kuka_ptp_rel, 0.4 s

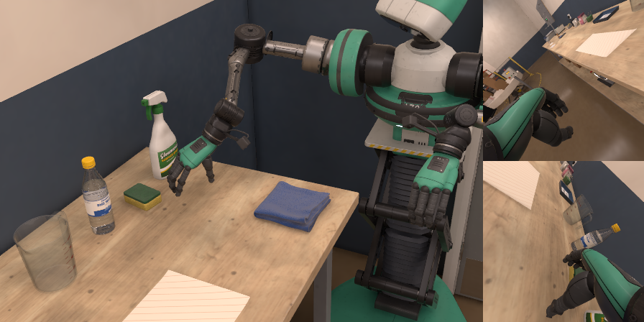R joints -31 104 25 106 56 -62 62, 502 -483 81, -5 -20 -98, 89 -46 5, 92, tips 15 -7 125, 21 100 125, 4 101 125, -13 101 122, -28 100 105. L joints 89 52 -77 119 53 -74 59, 521 113 159, 14 -2 -99, -98 17 -14, 28, tips 14 -25 124, 21 -68 126, 4 -68 126, -12 -69 121, -27 -71 109. Torso joints 278. Camera 1518 254 859, -75 -43 -50, -47 88 -6

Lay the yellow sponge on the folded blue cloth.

R: PTP_REL {A1 0.62, A2 -2.82, A3 -1.93, A4 -14.26, A5 11.50, A6 14.50, A7 -31.57}
R: GRIP(92.4)
L: GRIP(28.3)
